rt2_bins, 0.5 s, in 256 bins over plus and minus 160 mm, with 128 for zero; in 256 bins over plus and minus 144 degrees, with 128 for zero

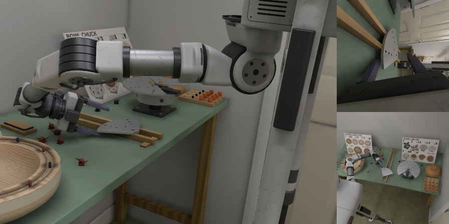R 687 -76 51, -66 -68 -33, -22 -25 94, 75. Base. Camera 42 824 468, 40 -86 -32, -89 -44 8

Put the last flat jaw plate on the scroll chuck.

0 121 121 127 128 128 128 173 128 128 128
